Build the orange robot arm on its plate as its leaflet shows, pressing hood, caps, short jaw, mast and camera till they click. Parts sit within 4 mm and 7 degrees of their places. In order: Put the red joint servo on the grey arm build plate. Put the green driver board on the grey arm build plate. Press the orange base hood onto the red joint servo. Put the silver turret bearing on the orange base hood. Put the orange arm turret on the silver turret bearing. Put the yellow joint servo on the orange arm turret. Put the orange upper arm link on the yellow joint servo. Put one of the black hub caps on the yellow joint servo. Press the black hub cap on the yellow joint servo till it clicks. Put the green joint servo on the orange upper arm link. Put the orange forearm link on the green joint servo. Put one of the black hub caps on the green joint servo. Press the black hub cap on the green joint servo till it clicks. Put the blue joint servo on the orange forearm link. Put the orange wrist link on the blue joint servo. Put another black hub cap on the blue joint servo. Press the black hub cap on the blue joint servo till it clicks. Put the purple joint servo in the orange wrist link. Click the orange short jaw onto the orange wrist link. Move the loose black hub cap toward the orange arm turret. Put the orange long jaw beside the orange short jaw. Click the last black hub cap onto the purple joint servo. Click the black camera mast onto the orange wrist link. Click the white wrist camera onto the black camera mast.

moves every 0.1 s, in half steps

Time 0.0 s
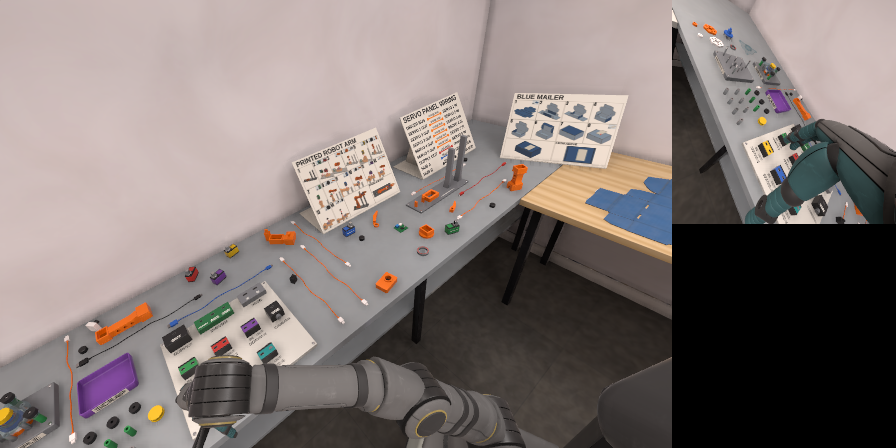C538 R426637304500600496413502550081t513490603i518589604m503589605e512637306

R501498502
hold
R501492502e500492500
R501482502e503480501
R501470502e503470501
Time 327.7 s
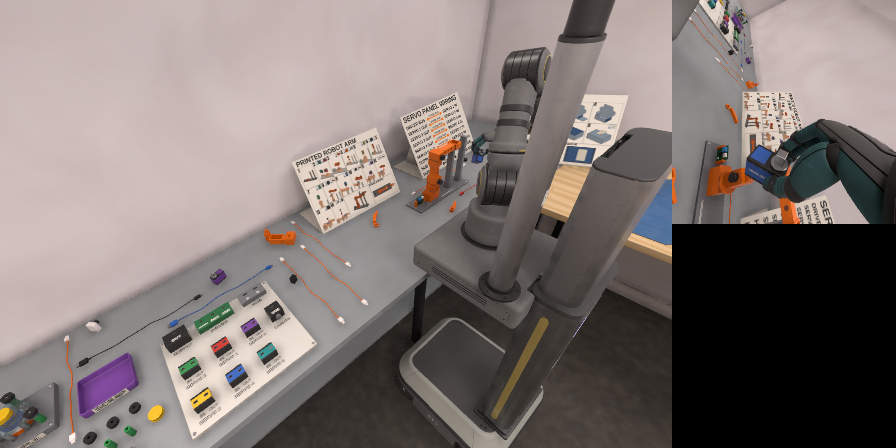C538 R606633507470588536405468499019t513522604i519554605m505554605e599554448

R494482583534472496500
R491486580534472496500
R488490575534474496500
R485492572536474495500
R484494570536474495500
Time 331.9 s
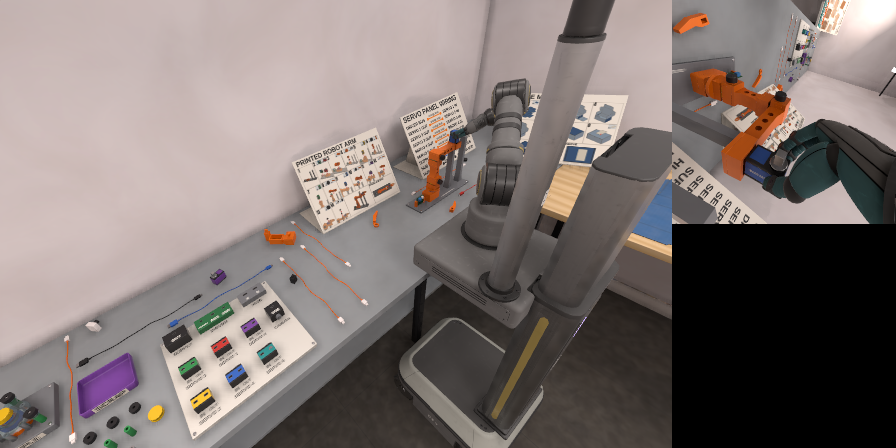C538 R599633547450554568419497442019t513522604i520554605m506553605e606577472

R498500501
hold
R500502500
R501502497
R499500498
R497500499
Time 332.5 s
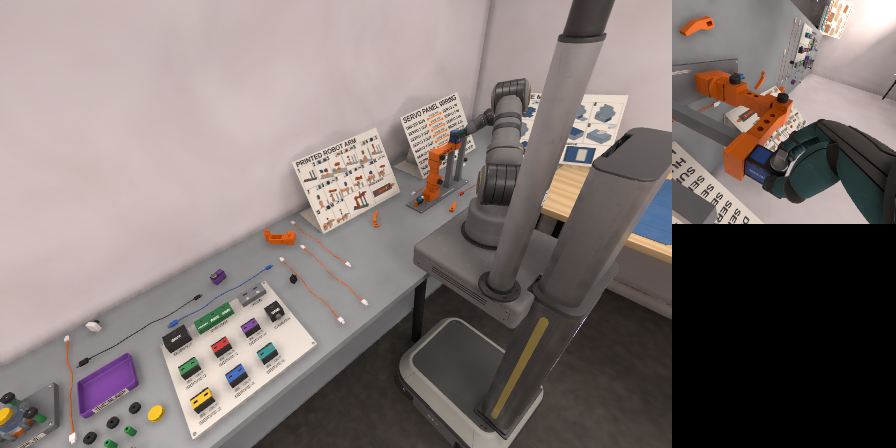C538 R599633547450554568420500441019t513522604i520554605m506553605e606577472

R496500501
R497500503
R497500505
R499502504
R501502504
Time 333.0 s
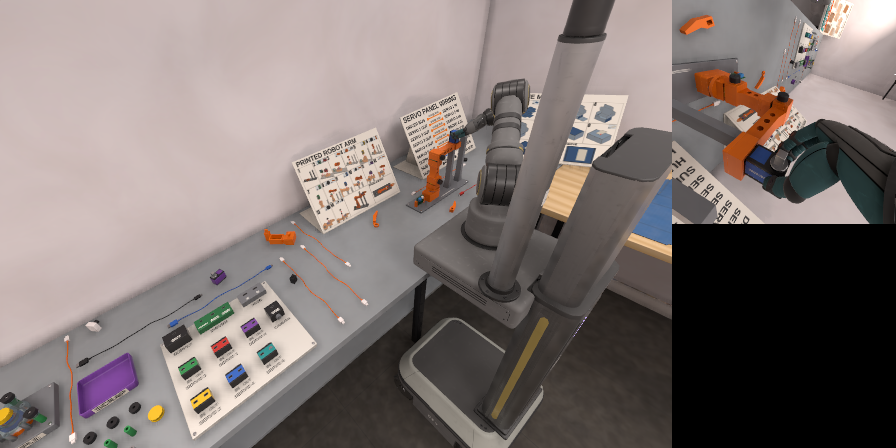C538 R598633547450554568420500441019t513522604i520554605m506553605e606578472

hold
R503502501
R501502497
R501502496
hold
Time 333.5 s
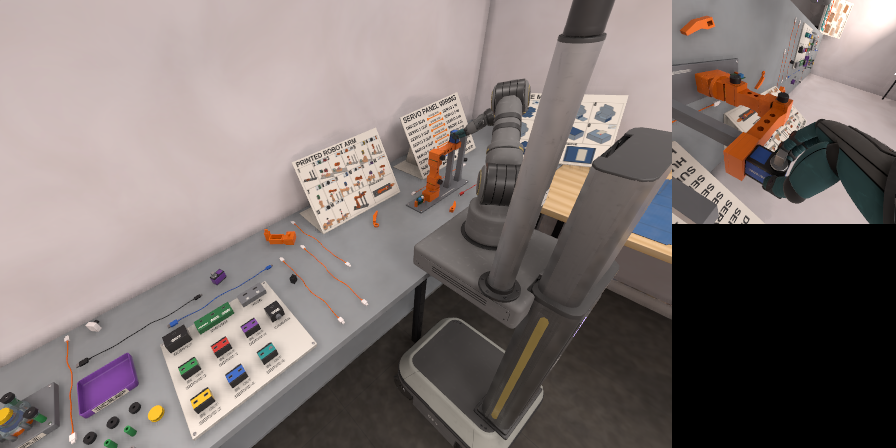C538 R599633547450554568420500441019t513522604i520554605m506553605e606578472

R497504499
R496506501
R498510501500502500500
R498500501500500500500
hold
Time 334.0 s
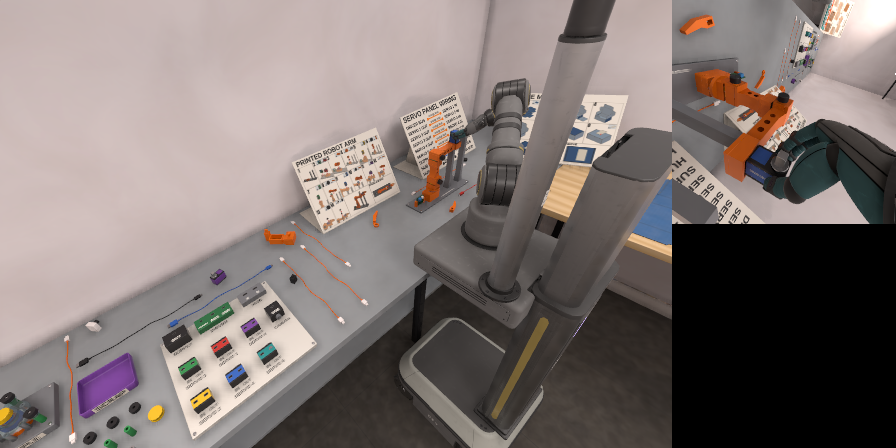C538 R599634547450553568419500441019t512522604i520554605m506553605e606577472

R498498501499500498500
R498500501
hold
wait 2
R498498501500502500500
R498496501t504521494i498489497m499491497
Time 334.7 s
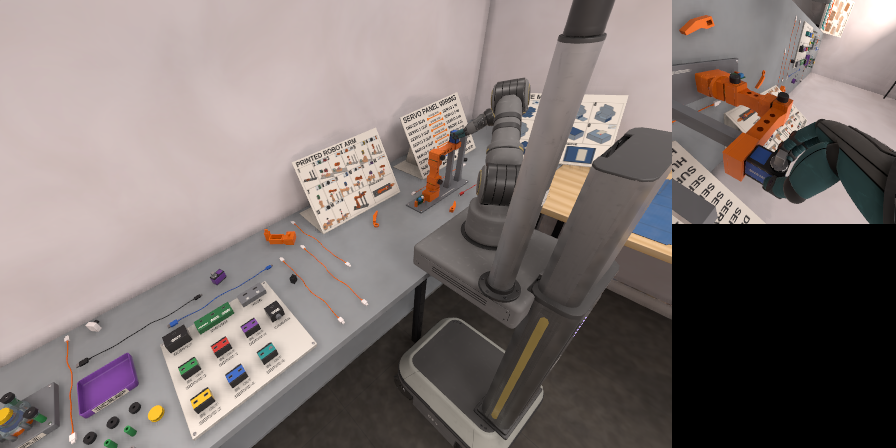C538 R598633547450554568419500441019t513522604i520554605m506553605e606577471

R499494503501500497500
R499496504503496497500
R499498504503496497500
R499502503t501521493i499488496
R500502500
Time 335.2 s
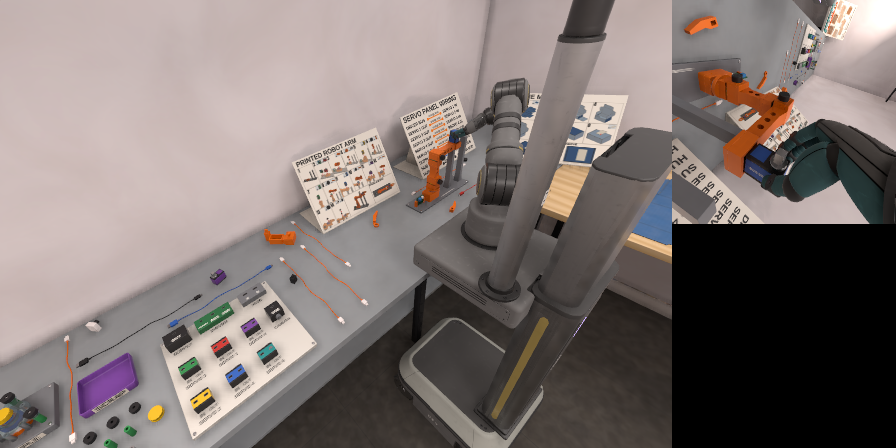C538 R598633548450553568420502440019t515522605i520554606m505553605e605577472

R501502497
hold
R497500497
R496500499
R494500502
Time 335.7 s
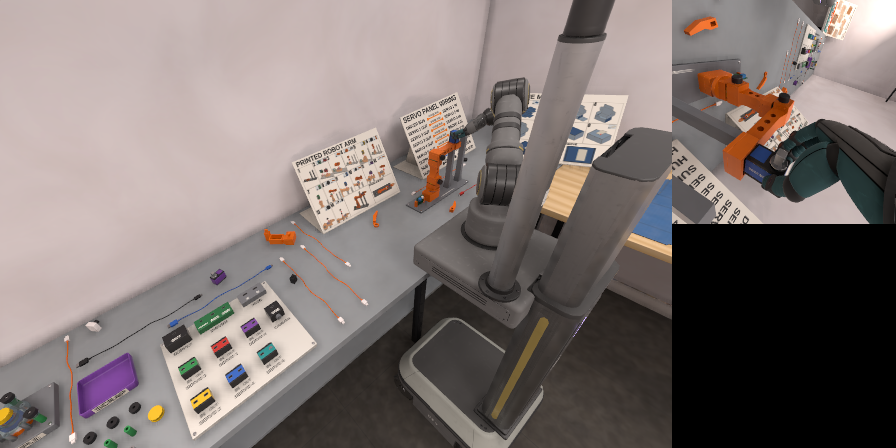C538 R598633547450553568420502440019t514522605i520554606m505553605e605577471

R495500506
R498500507t500521493
hold
R503502503
R504502499
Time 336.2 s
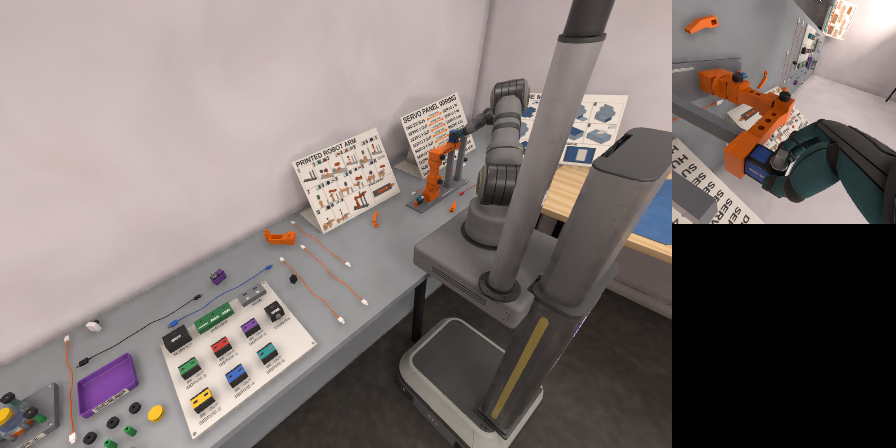C538 R598633548450553568420502440019t514522605i520554606m505553605e605578472

hold
R501500497
R501502496
R499502496
R496504501
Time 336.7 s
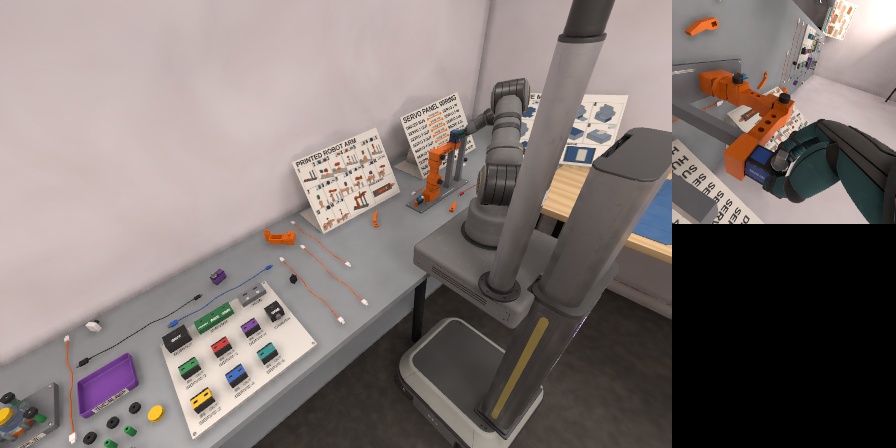C538 R599633547450553569420502440019t513522605i520554605m505553605e606577472

R497508503
R499512503499502498500
R498500501500500500500
R497498503
hold
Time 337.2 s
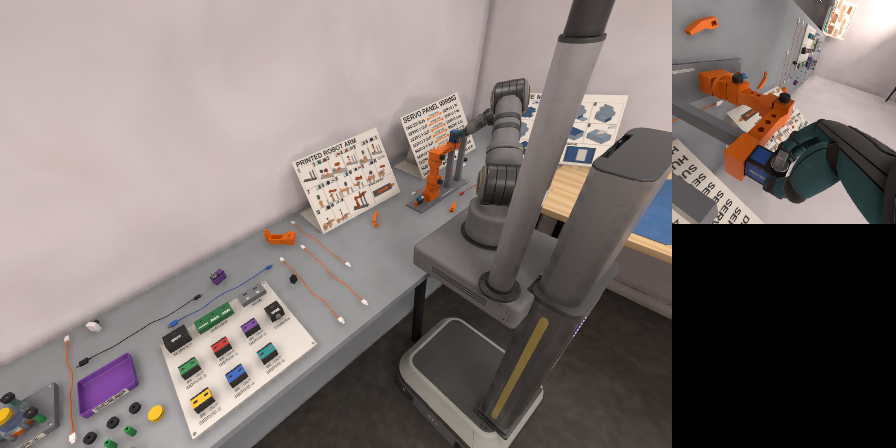C538 R599633547450553569420502440019t512521604i520553605m505553605e606577472

hold
hold
hold
R498500501499502498500
R496498501
hold
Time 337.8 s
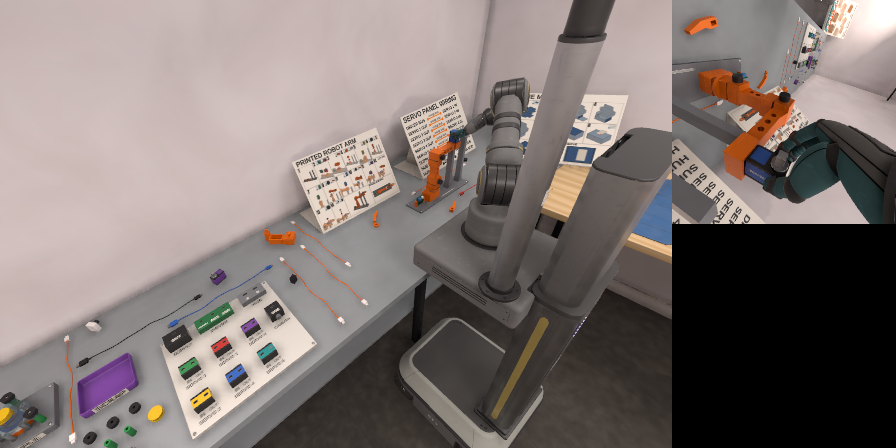C538 R598633547451554569419502441019t512521604i520553605m505553605e605577472

R499498503502496499500
R501498502504494501500
R501500502503494501500
R499502503
R500502500
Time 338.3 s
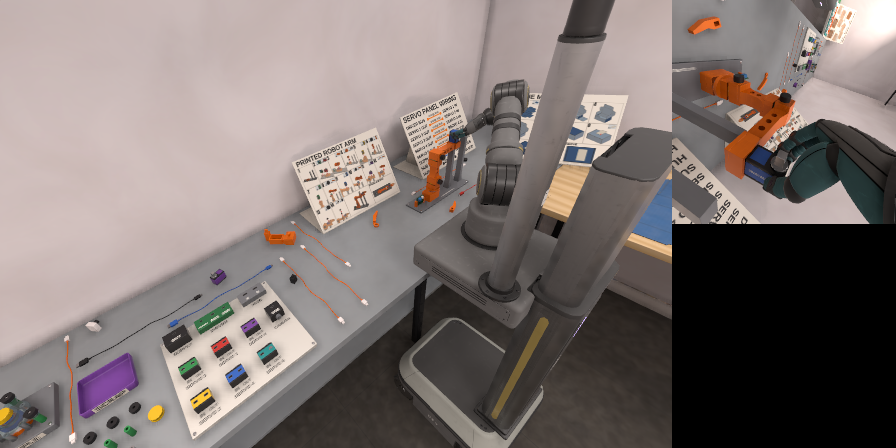C538 R598633548449553568421503438019t512521604i520553605m505553605e606578472

R501502497t503522493i498489496
R499500496
R497500497
R494500500
R495500504
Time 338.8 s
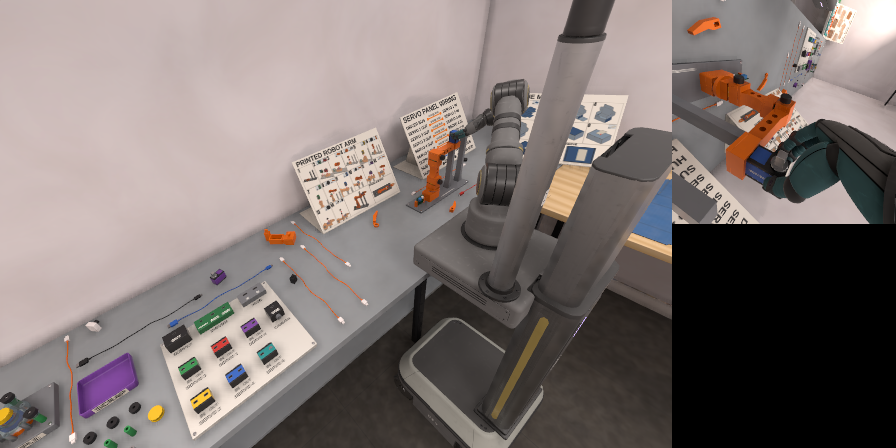C538 R598634547449553568421503439019t513521605i520553605m505553605e606578472

R495500506
R498500507
R501500504
R503500503
R506500498
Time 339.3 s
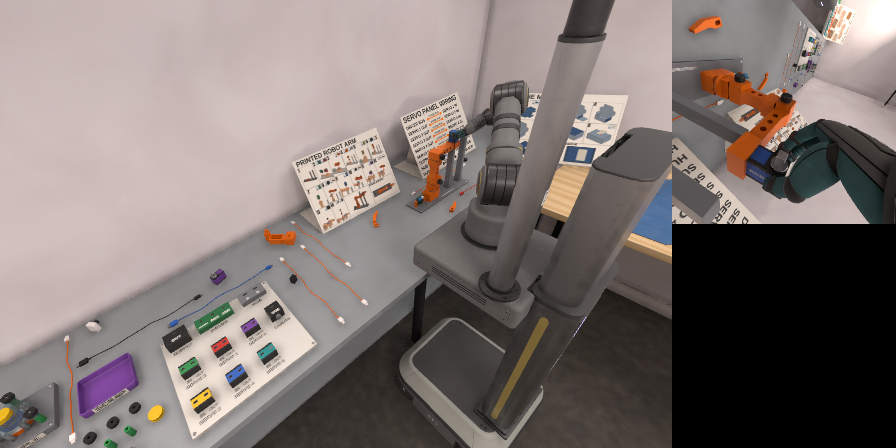C538 R598634548449553568421503438019t513521605i520553605m505553605e606579473

R505500496
R502500493
hold
R497500499
R496502501
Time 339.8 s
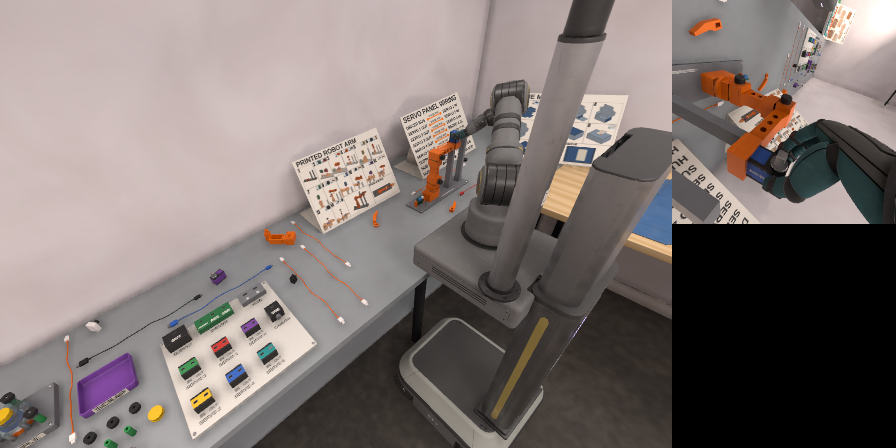C538 R599634547449553568421503439019t513521605i520553605m505553605e606578472

R496506501502502499500
R497510499502504499500
R501510496500506500500
R503512495500506500500
R503512497500506500500
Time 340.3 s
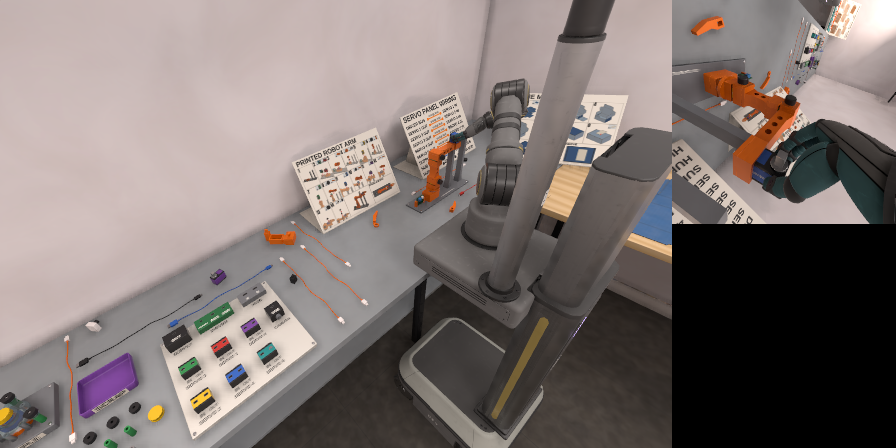C538 R599636547451552570419503441019t513521605i520553605m505553605e606578472

R501512497
R499510498
R499508498
R500506500
hold
hold
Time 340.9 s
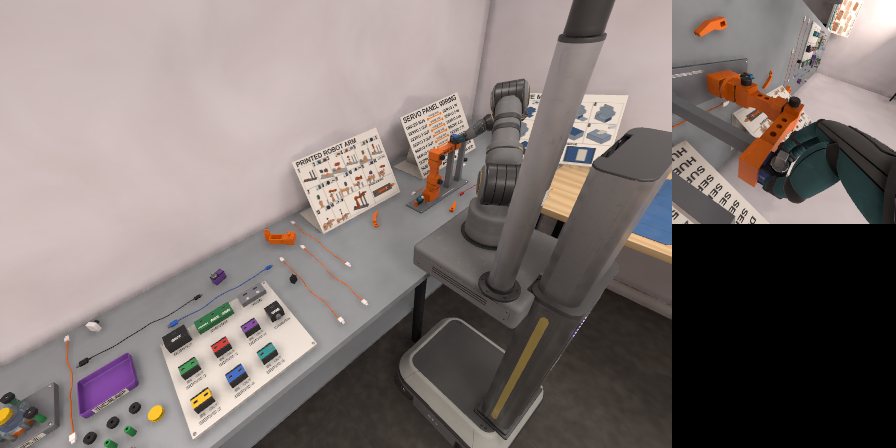C538 R599638547452552571418503442020t512521605i520554605m505553605e606578472

R498502501t502514496i499493498m500494498
R498500501t501503500i500498500m500499500
Rt500499500i500501500m500501500
Rt500499500i500502500m500502500
Rt500499500i500502500m500502500
R498500501t500498500i500503500m500503500
Rt500494500i500507500m500507500
Ri500508500m500508500
Rt500497500
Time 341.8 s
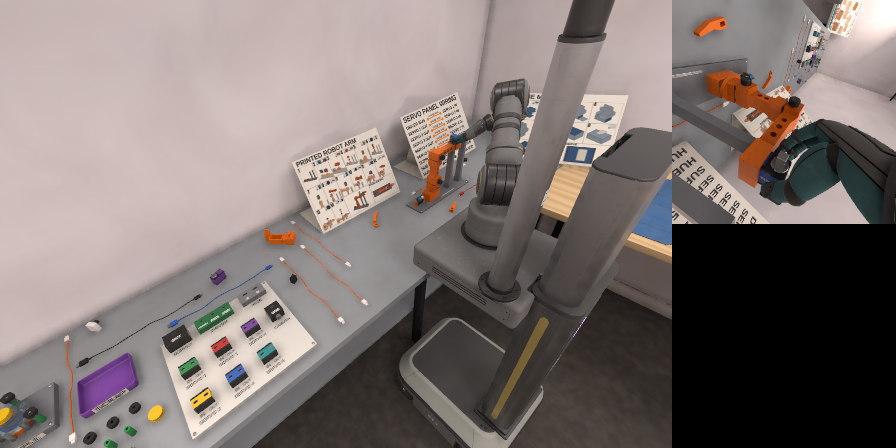C538 R599638547452552571418503442034t512515605i520561605m505561605e606578472

R499498498
R504488492
R510476484
R513466481
R512466479
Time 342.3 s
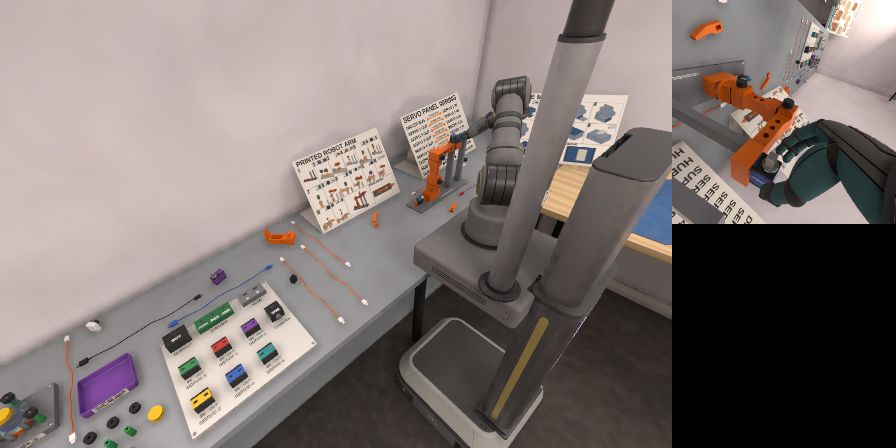C538 R600636545452552571418503442037t512514605i520564605m505564606e605575470

R507476487
hold
R500498500
hold
hold
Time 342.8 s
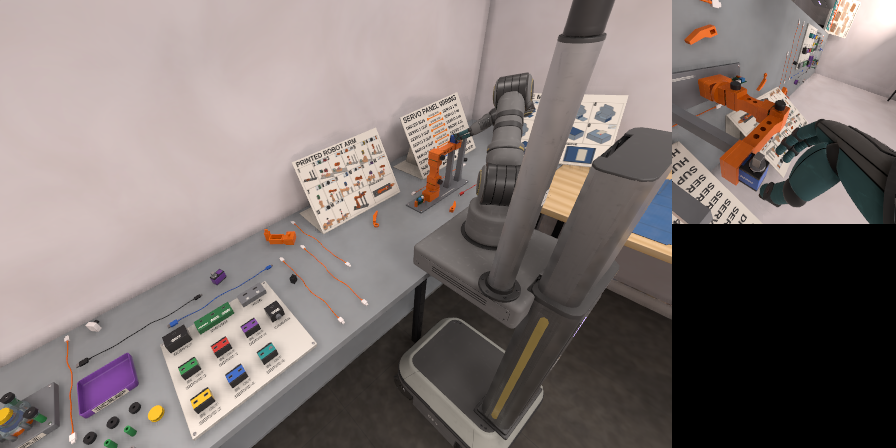C538 R601632543452552571418503442037t512514605i520564605m505564606e605573469

R480484496489512505500t500496500i500504500m500505500
R460470492480524510500t500491500i500510500m500510500
R436466484473532515500t501490500i500510500m500510500
R424472477474532517500
R415480474472532517500
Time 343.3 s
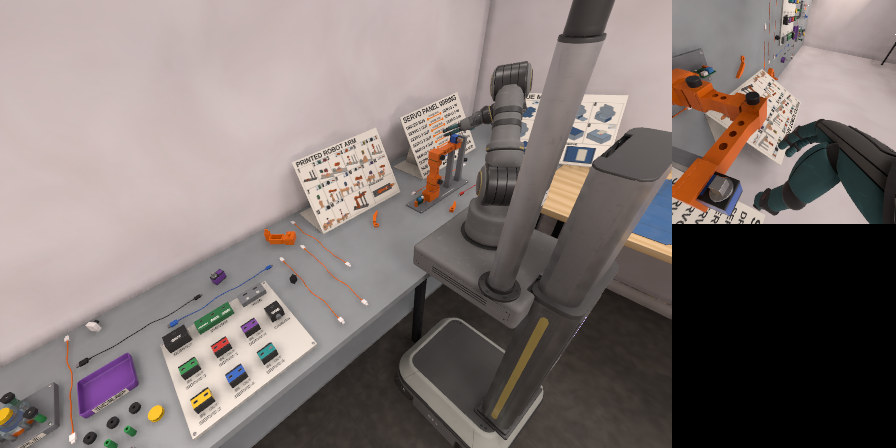C538 R591627540461559570409487460057t513505605i520574606m505574606e600565463

R410484473472530517500
R408488474472530517500
R410490473472530517500
R410492473471532515500
R408492474471532515500
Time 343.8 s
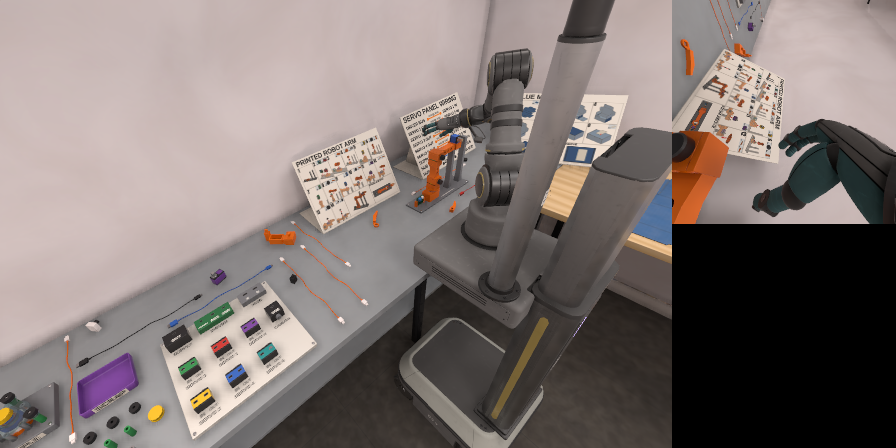C538 R571625534469570565406469488058t513504605i520575605m505575606e591555451

R402494476473532515500
R401494476474532517500
R400494474474530517500
R399492473472530517500
R401492472472532517500
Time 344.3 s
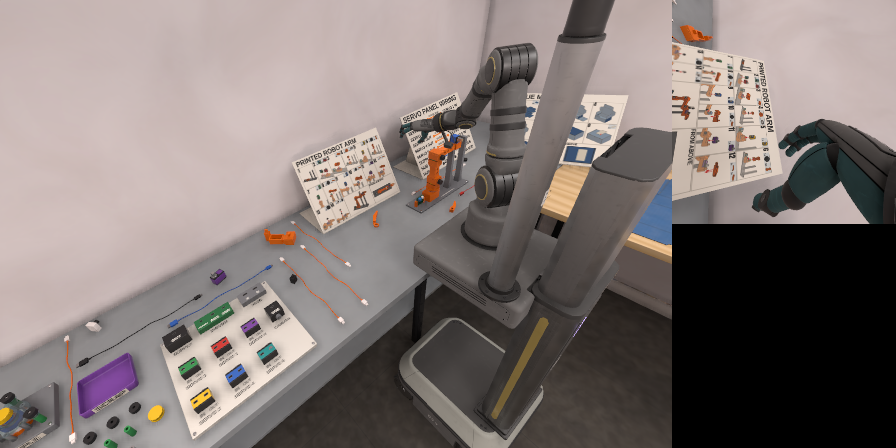C538 R548624529475579556411458519058t513504605i520575605m505575606e586549439

R402492476471532515500
R407492476473532515500
R414492479475530514500
R441494485483520512500
hold
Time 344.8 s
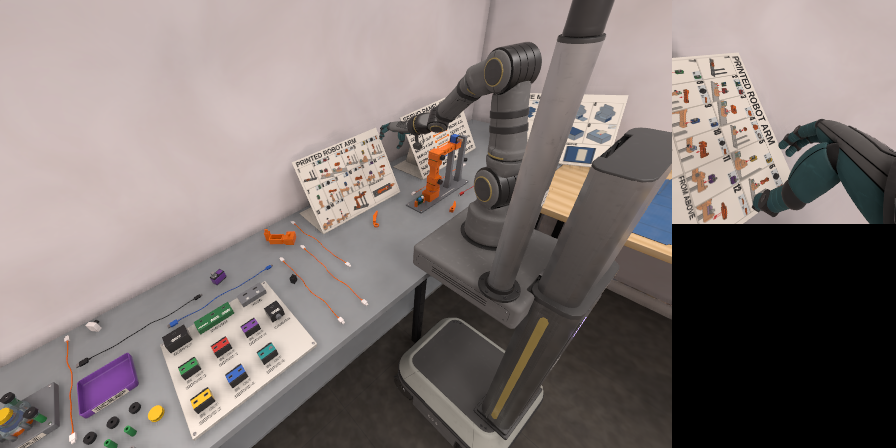C538 R530622524477586545423455546058t513504605i520575605m505575606e583548432

hold
hold
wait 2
B500504500
B500514500
B500529500
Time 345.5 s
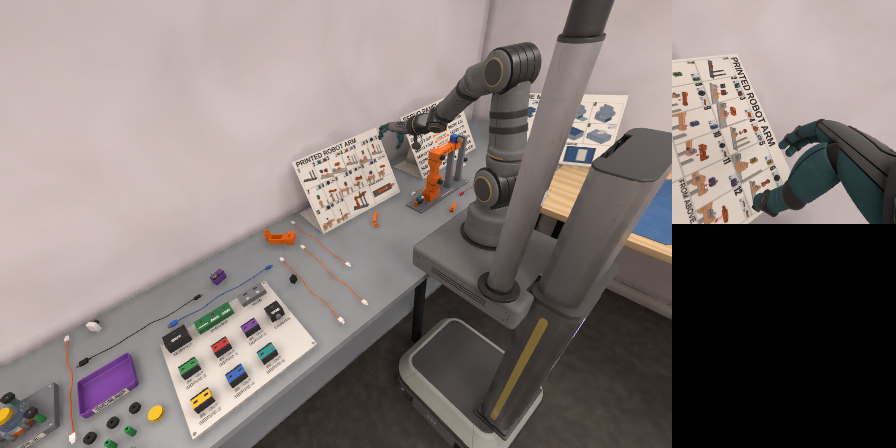C538 R529622523476586545424455546058t513504605i520575605m505575606e581548431

B500544500
R494500495 B501555500
B501560499
B500561499
B500557500
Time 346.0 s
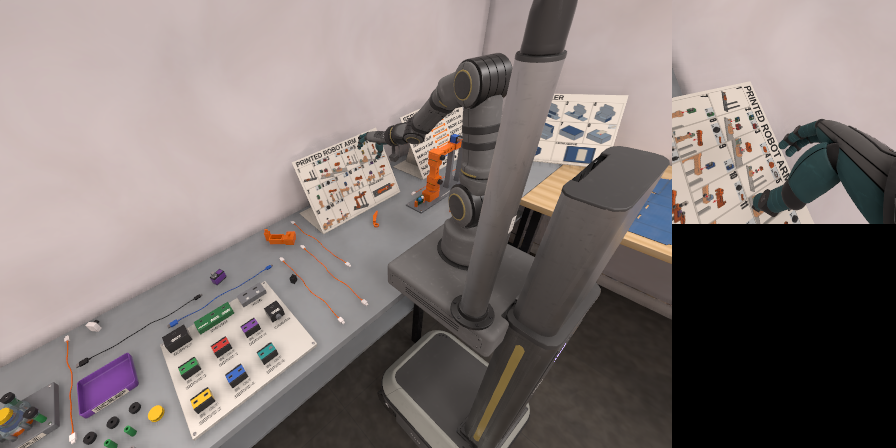C538 R508623506476586545423455546058t513504605i520575605m505575606e560548414

B500548500
B500536500
B500521500
B504507500
B511500500
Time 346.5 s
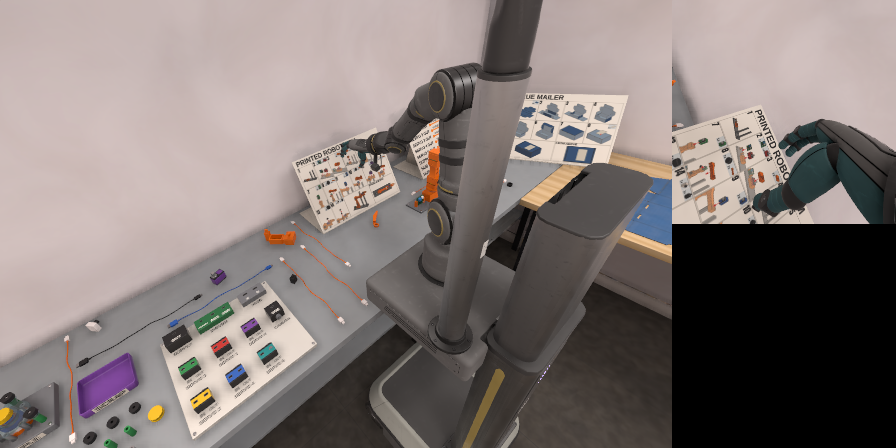C538 R495622496477586546423455546058t513504605i520575605m505575606e547548405

B516499500
B513499500
hold
hold
hold
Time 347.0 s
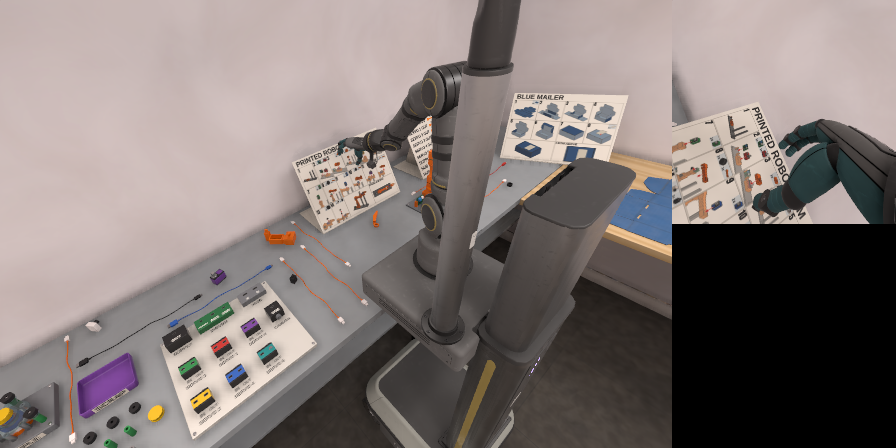C538 R492623500476586545423455546058t513504605i520575605m505575606e544548408

hold
hold
hold
R498500501499502503500
R485498498498508513500
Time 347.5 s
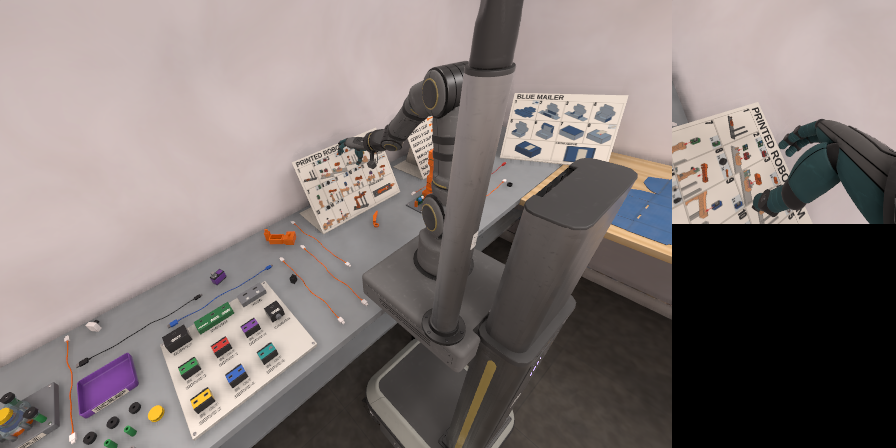C538 R492622500476586545424455546058t513504605i520575605m505575606e544548408

R467498495495518525500
R450508488491524532500
R440520483487526533500
R437536478483526533500
R434544476480526529500
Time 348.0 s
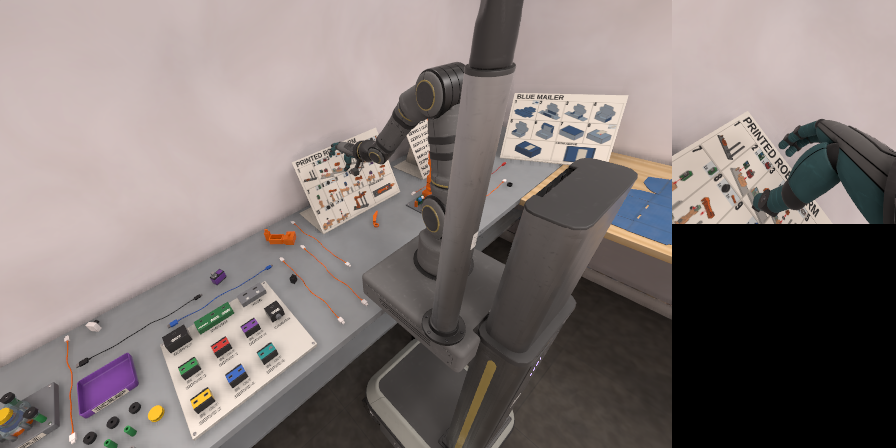C538 R483624498466583544442444559058t513504605i520575605m505575606e541549411

R433550475475526527500
R432552475472526525500
R431558473471526522500
R428562472468526518500
R424568471467526516500
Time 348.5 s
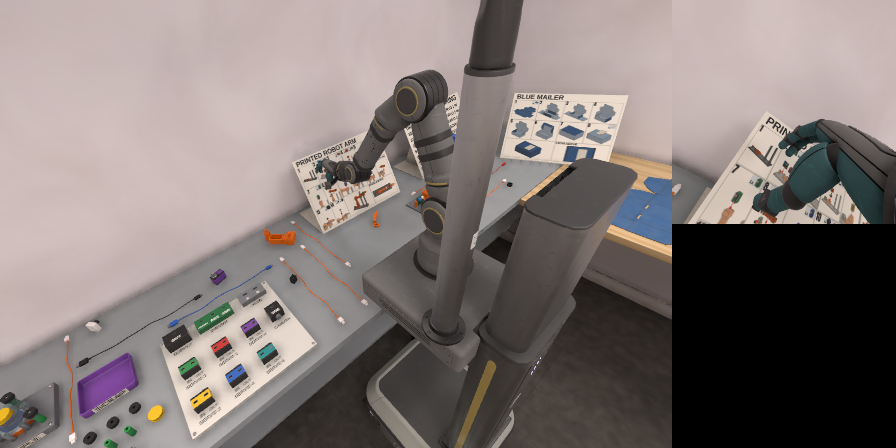C538 R466638491457584534469451581058t513504605i520575605m505575606e531553419

R420570470465526515500
R416574472466526511500
R412576473465524509500
R408580474465524509500
R407582476466524506500
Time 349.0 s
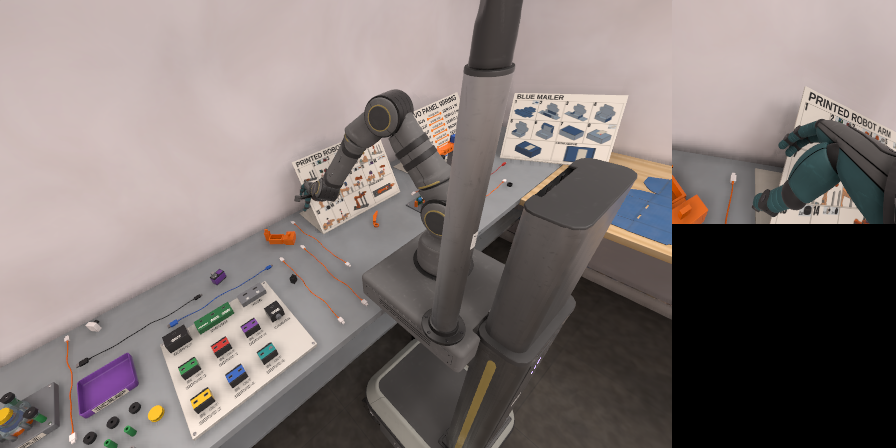C538 R447656484455587519490474596058t513504605i520575605m505575606e516563425

R404582481468524504500
R406582487470522503500
R414576493471520503500
R427570495476518503500
R447554498482514502500
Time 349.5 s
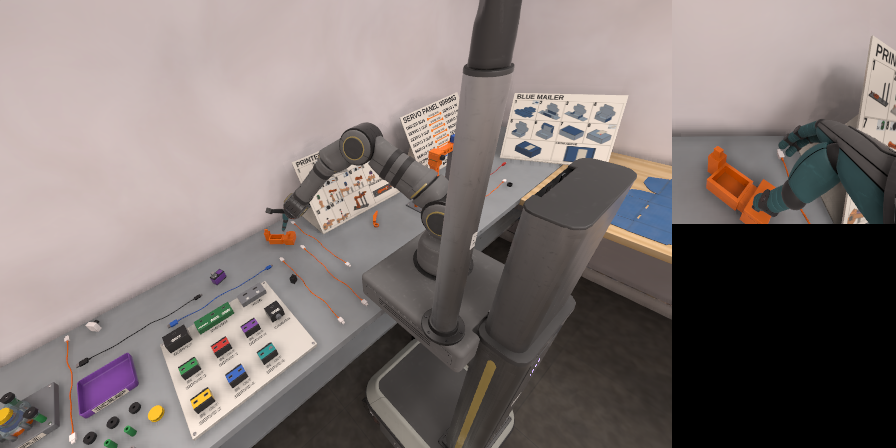C538 R426674480455589506507497600058t513504605i520575605m505575606e501582430

R466540500486512502500
R486522502
R496510501496504501500
R501500502
hold
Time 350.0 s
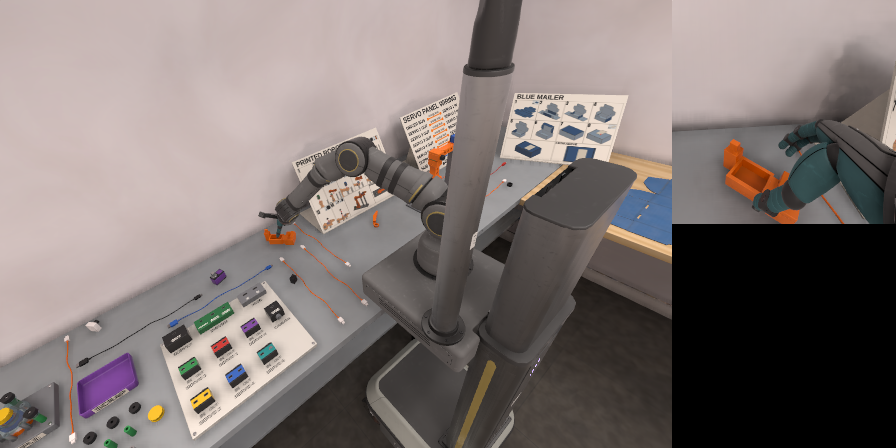C538 R422680480455589503513503599058t513504605i520575605m505575606e498589431

hold
hold
hold
R496522499500498500500
R489544499500496500500
R487554500
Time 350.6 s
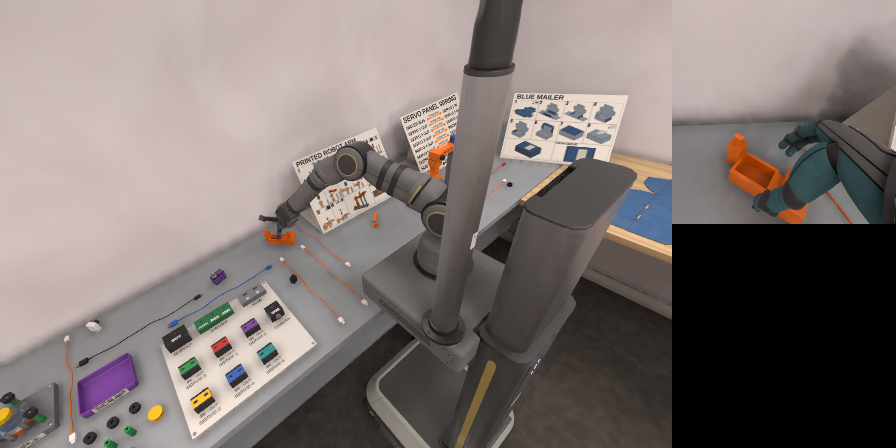C538 R420685480455589502512503599058t513504605i520575605m505575606e497592432

R490544501
R492534502
R494526502
R496516501
hold
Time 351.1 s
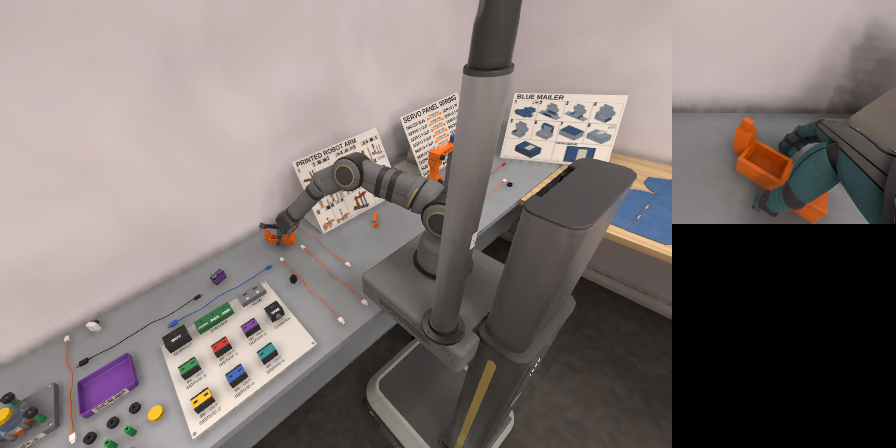C538 R419691480455589502511503599058t513504605i520575605m505575606e495599432

R500500500
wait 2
Rt500503500i500496500m500495500
hold
Rt500503500i500496500m500495500
Rt499503500i500495500m500495500
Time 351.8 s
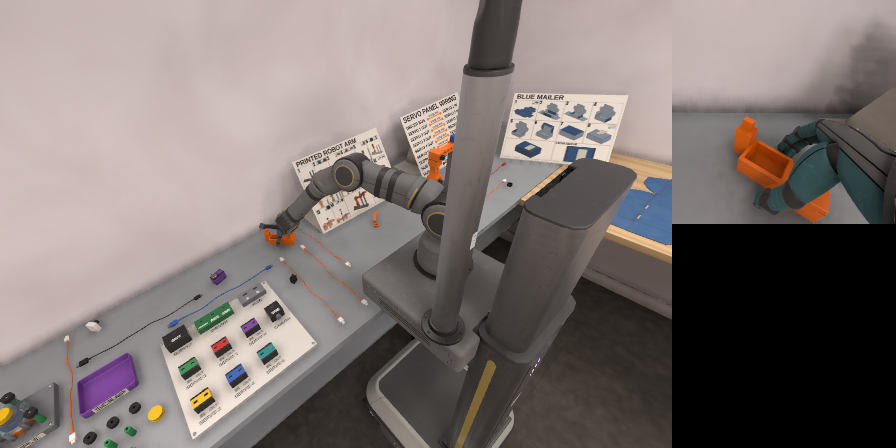C538 R419692480455589502511503599051t513506605i520571605m505570606e494600432

Rt499503500i500495500m500495500
Rt500503500i500495500m500495500
Rt500503500i500495500m500494500
Rt500503500i500495500m500494500
Rt500504500i500495500m500494500
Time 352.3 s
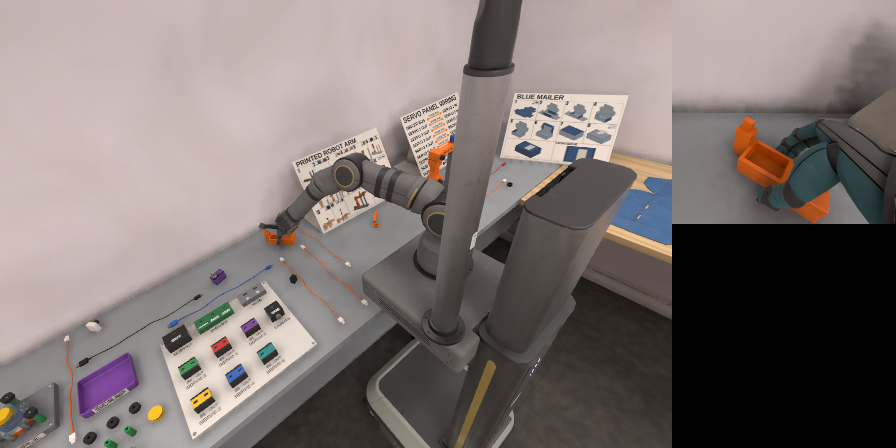C538 R419692480455589502511503599039t513510605i520563606m505561606e494600432

Rt500504500i500494500m500494500
Rt500504500i500494500m500494500
Rt500505500i500494500m500494500
Rt500500499i500494500m500499500
Rt500503500i500499500m500498499
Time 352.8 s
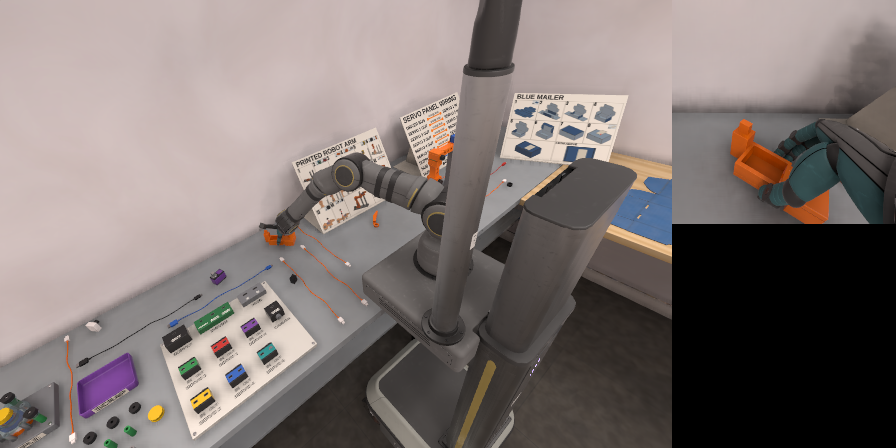C538 R419692480455589502511503599032t513512605i520556606m505556606e494600432

Rt501514498i499495498m500493497
Rt502526494i498490496m500488495
Rt503533490i498486495m499485493
Rt503531490
Rt502531490i498485495m499484493
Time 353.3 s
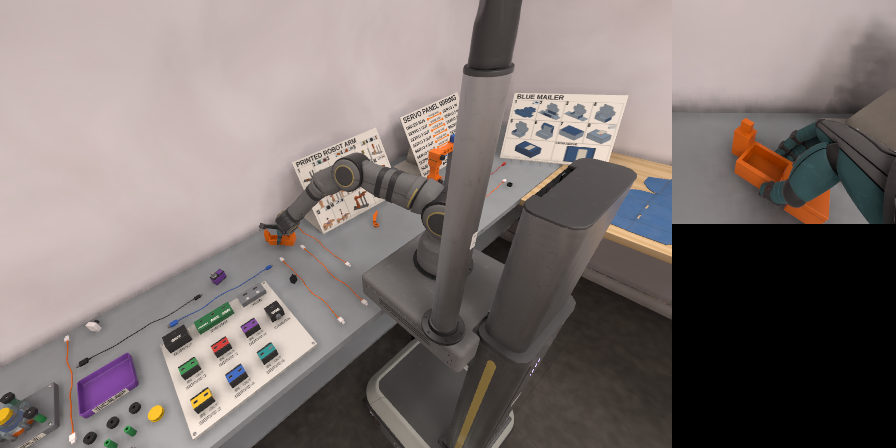C538 R419692480455589502511503599028t513515605i520556605m505555605e494600432

hold
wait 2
R502484499
R504468499500502500500
R517446501501512497500
R532432503505524496500
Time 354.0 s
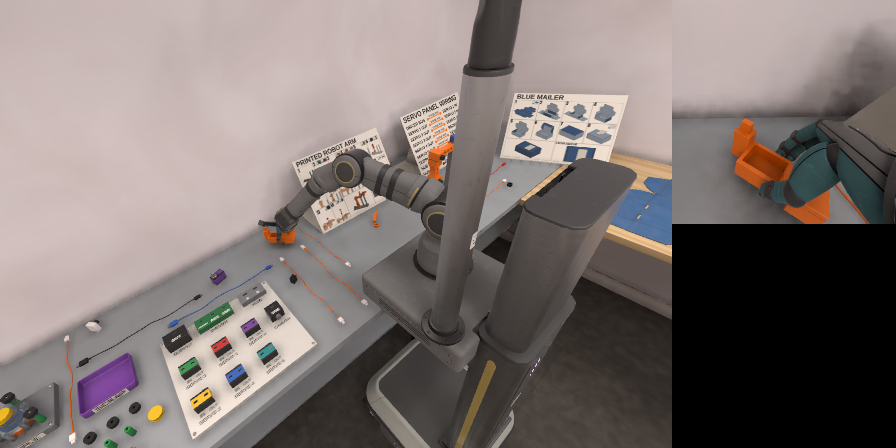C538 R419687480455589503513503599028t513515605i519556605m505555605e495596431

R554418504507536496500
R567410507507540496500
R578404509505542496500
R583404512505542496500
R585404511504544499500
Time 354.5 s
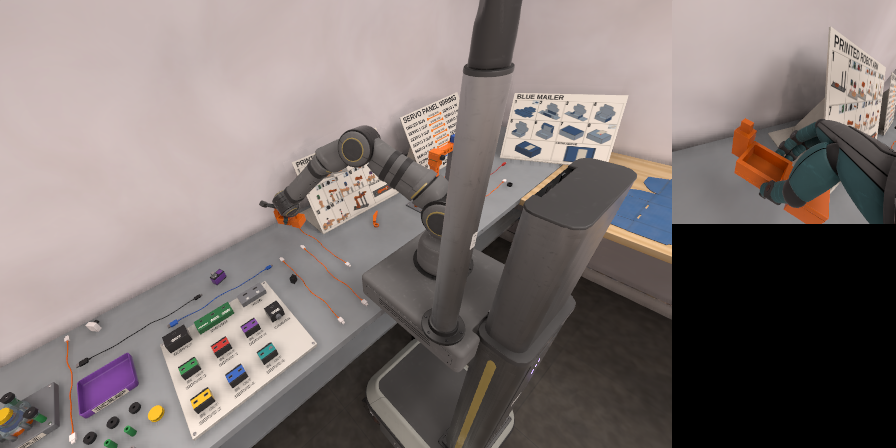C538 R434667482460590520541498591028t513515605i519556605m505555605e501579428

R587404511504544499500
R588404513502546499500
R589406518502546499500
R589410523501546502500
R589414529501546502500
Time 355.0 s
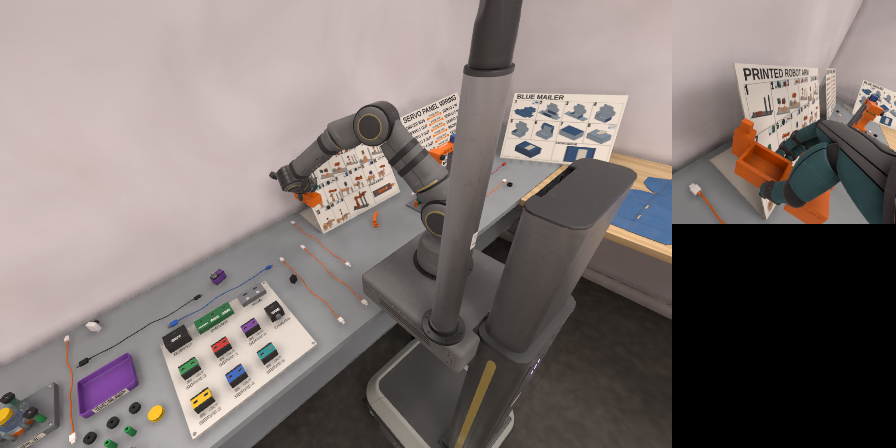C538 R454646485469589534570496572028t513515605i519556605m505555605e512566425

R589422531499546503500
R593428536499546503500
R599434543497544505500
R603438550497544505500
R604442553495542506500
